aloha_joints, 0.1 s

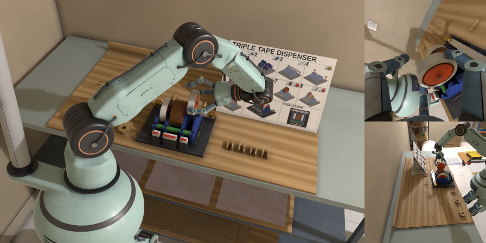R joints 46 50 82 44 105 25, 378 -190 192, -3 94 -34, 1 -34 -94, 89, tips 0 -46 147, 51 22 147, -51 23 147. Torso joints 280. Base. Camera -612 -445 1035, 69 21 -69, 32 -95 3
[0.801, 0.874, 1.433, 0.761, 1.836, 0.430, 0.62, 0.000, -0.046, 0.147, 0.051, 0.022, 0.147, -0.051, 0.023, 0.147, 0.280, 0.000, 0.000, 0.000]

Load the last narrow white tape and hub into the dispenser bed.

[0.797, 0.884, 1.426, 0.758, 1.836, 0.426, 0.52, 0.000, -0.046, 0.147, 0.033, 0.019, 0.146, -0.034, 0.019, 0.146, 0.280, 0.000, 0.000, 0.000]
